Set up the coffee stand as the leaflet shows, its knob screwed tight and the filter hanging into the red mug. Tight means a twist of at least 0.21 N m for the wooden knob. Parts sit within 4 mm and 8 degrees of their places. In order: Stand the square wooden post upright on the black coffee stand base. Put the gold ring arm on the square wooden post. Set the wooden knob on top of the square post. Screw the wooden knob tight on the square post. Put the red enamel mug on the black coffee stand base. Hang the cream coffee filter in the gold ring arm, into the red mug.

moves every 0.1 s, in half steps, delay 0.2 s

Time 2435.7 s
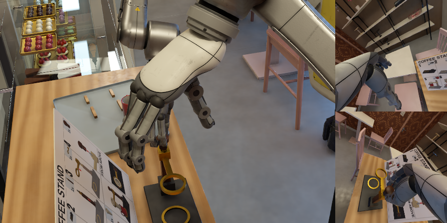C536 R483680471500600500473500404022t516532634i526570635m506570634r489545564e485583568 L491603375500600500583500556104t509510633i525388635m507387635r489387631e575600347

Rt500499500i501500500m500501500
Ri500501500
Ri500501500m500501500
Rt500500499i500502500m500501500
Rt500497500i500504500m500504500
Rt499496500
Rm500502500
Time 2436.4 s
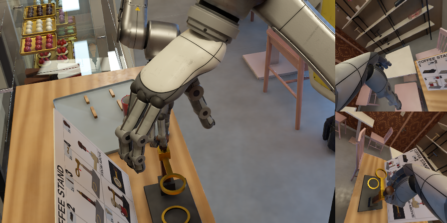C536 R483680471500600500473500404027t515529634i526572635m506572635r489544565e485583568 L491603374500600500583500556104t509510633i525388635m507387635r489387631e575600347

Ri500501500m500501500r500500502
Ri500501500m501501500r500500504
Ri500501500m501502500r500500505
Ri500501500
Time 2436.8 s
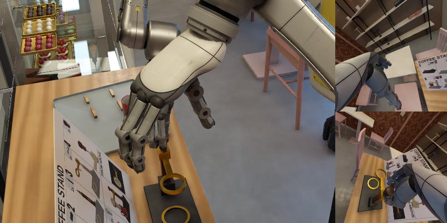C536 R483680471500600500473500404033t514526634i526575635m506575635r489544566e485583568 L491603374500600500583500556104t509510633i525388635m507387635r489387631e575600347

hold
Rt501504500i500498500m500497500r500500501
Rt501505500i500496500
Rt501505500m500496500
Rt501504500i500496500m500496500
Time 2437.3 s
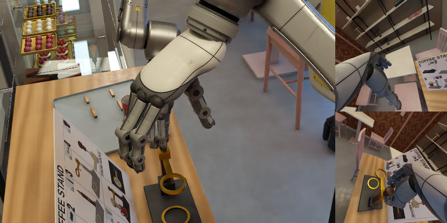C536 R483680471500600500473500404034t515526634i526576635m507576635r489544571e485583568 L491603375500600500583500556104t509510633i525388635m507387635r489387631e575600347

Rt500499500i500496501m500496501
Rt500501499i499501500m500501500
Rt501510498i499498499m500498499r500500499
Rt502518495i499495498m500495497r500500497
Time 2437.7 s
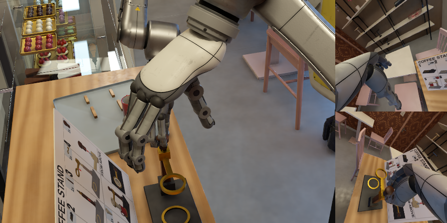C536 R483680471500600500473500404025t515530634i526571635m507571635r489544571e485583568 L491603375500600500583500556104t509510633i525388635m507387635r489387631e575600347

Rt501517495i499494498m499493497
Rt501517495i499492498m499492497r500500497
Rt501518495i499491498r500500497
Rt501518495m500492498r500500497
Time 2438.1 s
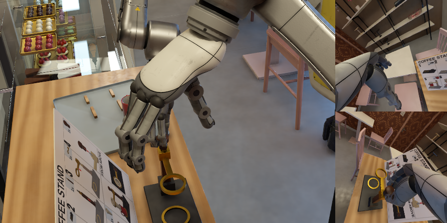C536 R483680471500600500473500404022t516532633i525570635m507571634r489544568e485583568 L491603375500600500583500556104t509510633i525388635m507387635r489387631e575600347

Rt501519494r500500497
Rt501510498i499496499m500496499r500500499
Rt500500499i500501500m500500499r500500502
Rt500499500m500501500
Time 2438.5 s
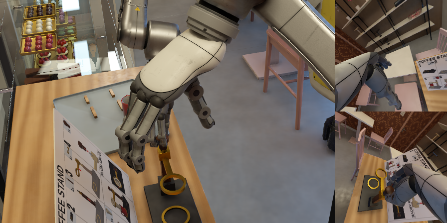C536 R483680471500600500473500404022t516532634i526570635m506570635r489544565e485583568 L491603375500600500583500556104t509510633i525388635m507387635r489387631e575600347

Ri500501500
Rt500501500i500501500m500501500
Rt500500499i500502500m500502500
Rt500497500i500504500m500504500
Ri500503500
Rm500501500
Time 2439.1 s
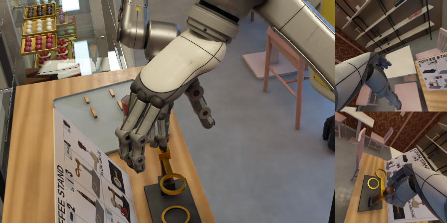C536 R483680471500600500473500404027t515529634i526572635m506573635r489544567e485583568 L491603374500600500583500556104t509510633i525388635m507387635r489387631e575600347

Rt500498500i500501500m500501500r500500502
Ri500501500r500500503
Rt500498500r500500503
Ri500501500m500501500r500500502
hold
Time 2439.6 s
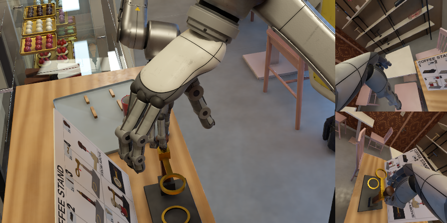C536 R483680471500600500473500404034t515526634i526575635m506576635r489544569e485583568 L491603374500600500583500556104t509510633i525388635m507387635r489387631e575600347

Rt500503500i500497500m500498500r500500501
Rt501504500i500496500m500496500
Ri500496500
Rt501503500i500496500m500496500
Rt500503500i500496500m500496500
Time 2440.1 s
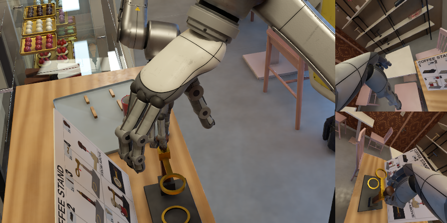C536 R483680471500600500473500404029t515528634i526573635m506573635r489544571e485583568 L491603374500600500583500556104t509510633i525388635m507387635r489387631e575600347

hold
Rt500503500i500499500m500499500
Rt501513497i499495498m500496498r500500498
Rt502521493i498491497m500492496r500500497
Rt502522493i498491497m500491496r500500497
Rt502521493i498489497m500490496r500500497
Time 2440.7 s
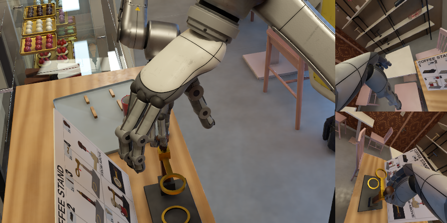C536 R483680471500600500473500404022t515531634i526569635m506570634r489544569e485583568 L491603375500600500583500556104t509510633i525388635m507387635r489387631e575600347

Rt502521494r500500497
Rt501521494r500500497
Rt501520494m500490497r500501497
Rt501519494i499490497m500491497r500501497
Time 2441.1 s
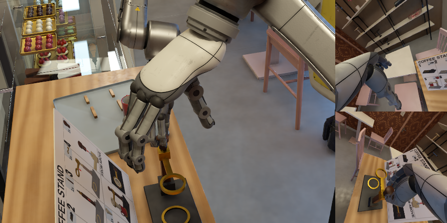C536 R483680471500600500473500404022t515532634i525569635m507570634r489544566e485583568 L491603375500600500583500556104t509510633i525388635m507387635r489387631e575600347

Rt500510498i499495499m500495499r500500499
Rt500501500i499500500m500500499r500499502
Rt500499500i500501500m500501500
Ri500501500
Rt500500499i500501500m500501500
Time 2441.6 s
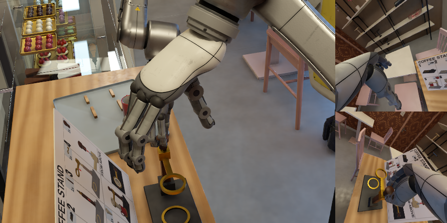C536 R483680471500600500473500404024t515530634i525570635m507570635r489544565e485583568 L491603374500600500583500556104t509510633i525388635m507387635r489387631e575600347

Rt500500499i500501500m500501500
Rt499496500i500505500m500505500
Rt499495500i500505500m500506500r500500503
Rm500504500r500500504
Rt500498500i500502500r500500504
Rr500500503
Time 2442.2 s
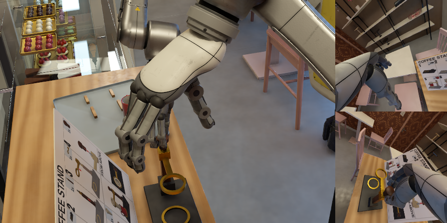C536 R483680471500600500473500404033t515526634i525574635m507575635r489544566e485583568 L491603374500600500583500556104t509510633i525388635m507387635r489387631e575600347

hold
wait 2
Rt500503500i500497500m500497500
Rt501504500i500495500m500496500
Rt501504500m500496500
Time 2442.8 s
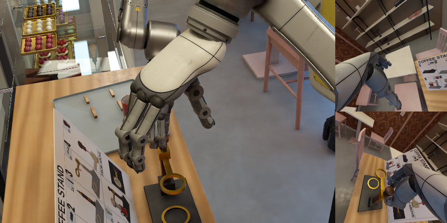C536 R483680471500600500473500404035t514525634i525576635m507576635r489544571e485583568 L491603374500600500583500556104t509510633i525388635m507387635r489387631e575600347

Rt501503500i500495500m500496500
Rt500503500m500496500
Rt500503500
Rt500499500i500499500m500501500
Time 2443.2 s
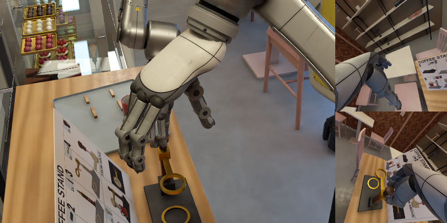C536 R483680471500600500473500404025t515529634i525570636m507571635r489544571e485583568 L491603374500600500583500556104t509510633i525388635m507387635r489387631e575600347

Rt500508498i499495499m500497499r500500499
Rt501518495i499491497m500492497r500500497
Rt502523493i499488496m499489496
Rt501518495i499491497m499492497r500500497
Rt501519495i498490497m499491497r500500497
Rt501518495m500492497r500500497
Rt501518495r500500497
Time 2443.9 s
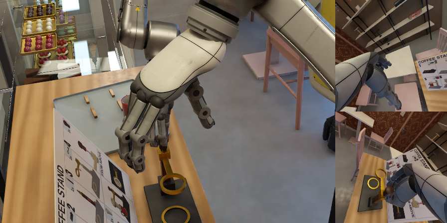C536 R483680471500600500473500404022t515531634i526568635m506569635r489544567e485583568 L491603375500600500583500556104t509510633i525388635m507387635r489387631e575600347

Rt501517495m500493497r500501497
Rt500509498i499495499m500496499r500500499
Rt500501500i501500500m499500500r500500502
Rt500499500i500501500m500501500
hold
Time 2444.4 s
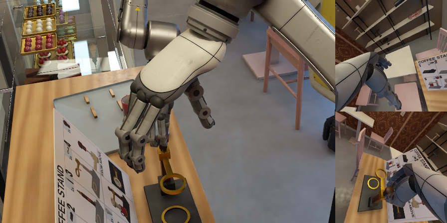C536 R483680471500600500473500404022t515531634i525569635m506569635r489544564e485583568 L491603375500600500583500556104t509510633i525388635m507387635r489387631e575600347

Rt500499500i499501500m500501500
Ri500501500m500501500
Rt499496500i500505500m500505500
Rt499495500i500506500m500505500r500500503
Rt499496500m501504500r500499504
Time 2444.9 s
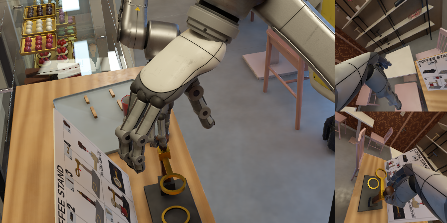C536 R483680471500600500473500404028t515528634i525572635m506572635r489544566e485583568 L491603374500600500583500556104t509510633i525388635m507387635r489387631e575600347

Rt500499500
Rr500500502
Rm500501500r500500502
hold
Rr500500501
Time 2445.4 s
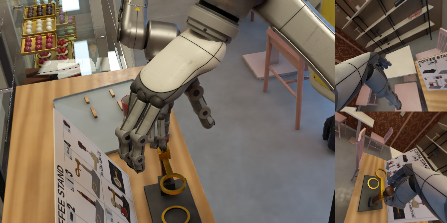C536 R483680471500600500473500404036t514525634i525576636m507577635r489543571e485583568 L491603374500600500583500556104t509510633i525388635m507387635r489387631e575600347

Rt501503500i500496500m500497500
Rt501505500i500495500m500496500
Ri500495500m500496500
Rt501504500i500495500m500496500
Rt501504500m500496500
Rt500502500i500499500m500499500
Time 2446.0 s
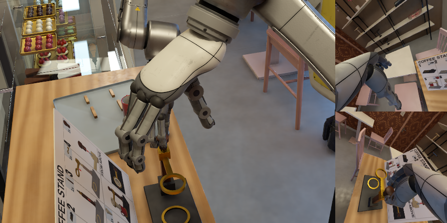C536 R483680471500600500473500404028t515529634i525572636m507573635r489543571e485583568 L491603374500600500583500556104t509510633i525388635m507387635r489387631e575600347

Rt501510497i499495498m500497498r500501498
Rt502519494i499491497m500493497r500500497
Rt502520494i499490497m500492497r500500497
Rt501520494i499490497m499492497r500500497
Rt501520494r500500497
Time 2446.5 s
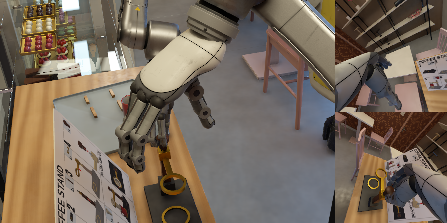C536 R483680471500600500473500404022t515532634i526569635m507570634r489544569e485583568 L491603375500600500583500556104t509510633i525388635m507387635r489387631e575600347

Rt502521494i498488497m499490497r500500497
Rt501520494m500491497r500500497
Rt501510497i499494498m500496498r500500499
Rt500500499i500501500m500501500r500500502
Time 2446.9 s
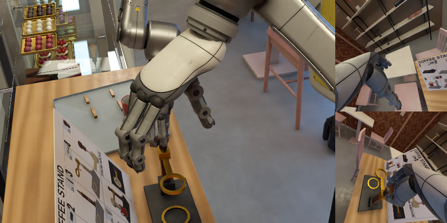C536 R483680471500600500473500404021t515532634i526569635m506569634r489544566e485583568 L491603375500600500583500556104t509510633i525388635m507387635r489387631e575600347

Rt500500499
Rt500500499i500501500m500501500
Rt500501500i500501500m500501500
Rt500500501i500502500m500502500
Rt499497501i500504500m500505500
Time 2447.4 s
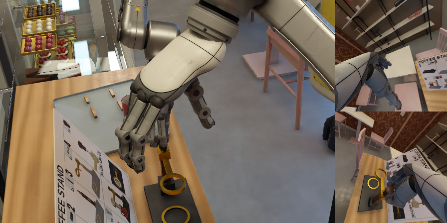C536 R483680471500600500473500404026t515529633i526571635m506571635r489544567e485583568 L491603374500600500583500556104t509510633i525388635m507387635r489387631e575600347

Rt499496500m500504500
Rm500502500
Ri500502500r500500502
Ri500502500m501501500r500500503
Rm501501501r500500503
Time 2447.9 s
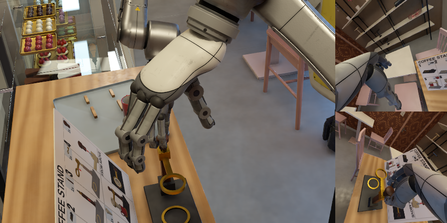C536 R483680471500600500473500404034t514525634i526575635m506575635r489544567e485583568 L491603374500600500583500556104t509510633i525388635m507387635r489387631e575600347

Rr500500502
hold
Rr500500501
hold
Rt500502501i500496500m500496500
Rt501504501i500495500m500495500
Ri500495500m500495500
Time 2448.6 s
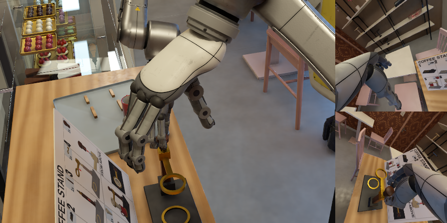C536 R483680471500600500473500404035t514525634i526576635m507576636r489544571e485583568 L491603374500600500583500556104t509510633i525388635m507387635r489387631e575600347

Rt501506500i500495500m500496500
Rt501507498i499497499m500497499
Rt501515496i499493498m500493497r500500497
Rt501515496m499493497
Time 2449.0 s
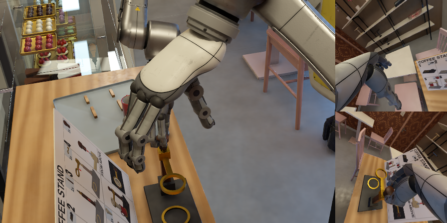C536 R483680471500600500473500404026t515529635i526570636m507571636r489544571e485583568 L491603374500600500583500556104t509510633i525388635m507387635r489387631e575600347

Rt501514496m499493497r500500497
Rt501513496r500500497
Rt501513497m500493498r500500497
Rt501513496r500500497
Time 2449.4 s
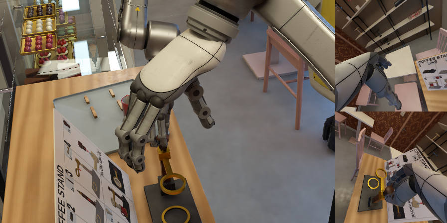C536 R483680471500600500473500404022t515531634i526569635m506570635r489544567e485583568 L491603375500600500583500556104t509510633i525388635m507387635r489387631e575600347

Rt500513496i499494498r500501497
Rt500513497r500501497
Rt500507499i499497500m500497499r500500499
Rt500500501i500500501m500501500r500499502
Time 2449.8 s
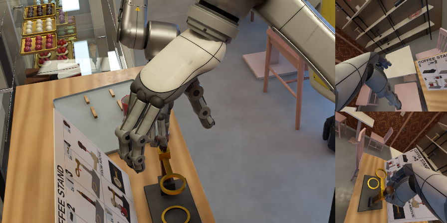C536 R483680471500600500473500404022t515531634i526569635m506569635r489544563e485583568 L491603374500600500583500556104t509510633i525388635m507387635r489387631e575600347

Rt500499500i500501500
Rm500501500
Rt500500499i500501499m500501500
Rt500499500i500502500m500501500
Rt499496500i500505500m500505500
Rt499495500r500500503
Rt499497500i500504500m500504500r500500504
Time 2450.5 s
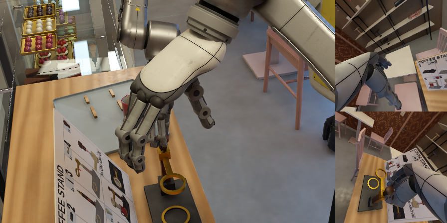C536 R483680471500600500473500404027t515529634i526571635m506572635r489543565e485583568 L491603374500600500583500556104t509510633i525388635m507387635r489387631e575600347

Rr500500505
hold
hold
hold
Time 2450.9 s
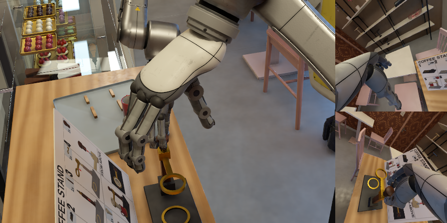C536 R483680471500600500473500404036t514524634i526576635m506576635r489543569e485583568 L491603374500600500583500556104t509510633i525388635m507387635r489387631e575600347

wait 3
Rt501505500i500497500m500496500
Rt501506500i500496500m500495500
Rt501506500i500496500m500495500
Rt501504500i500496500m500495500
Rt500501499i500501500m500500499
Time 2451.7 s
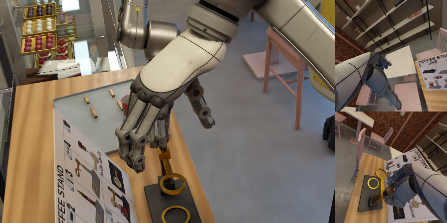C536 R483680471500600500473500404028t515529634i526573635m506573635r489543571e485583568 L491603374500600500583500556104t509510633i525388635m507387635r489387631e575600347

Rt501509497i499497499m500496498r500500499
Rt502518494i499494498m500492496r500500497
Rt502524492i498490497m500489496
Rt502522493r500500497
Rt501515496i499495499m500493498r500500497
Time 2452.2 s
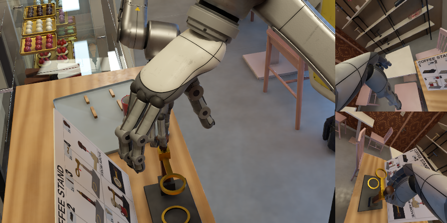C536 R483680471500600500473500404022t516532633i525570635m507570634r489543569e485583568 L491603375500600500583500556104t509510633i525388635m507387635r489387631e575600347

Rt501514496r500500497
Rt501514496r500501497
Rt501515496r500501497
Rt500507498i500497499m500496499r500500499
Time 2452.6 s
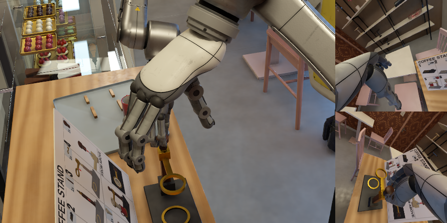C536 R483680471500600500473500404022t516532634i525570635m507570635r489544565e485583568 L491603375500600500583500556104t509510633i525388635m507387635r489387631e575600347

Rt500501500i499500500m500499500r500499502
Rt500499500i500501500m500501500
hold
Rt500500499i500501500m500502500
Rt500500499i500502500
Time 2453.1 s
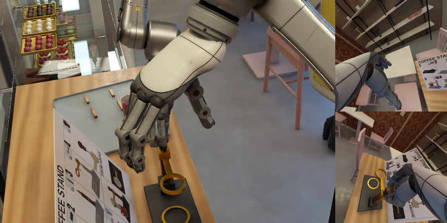C536 R483680471500600500473500404025t515530634i525571635m507571635r489543566e485583568 L491603374500600500583500556104t509510633i525388635m507387635r489387631e576600347

Rt500497500i500504500m500504500
Ri500503500
Ri500501500
Rt500498500i500501500r500500502
Rm500501500r500500504
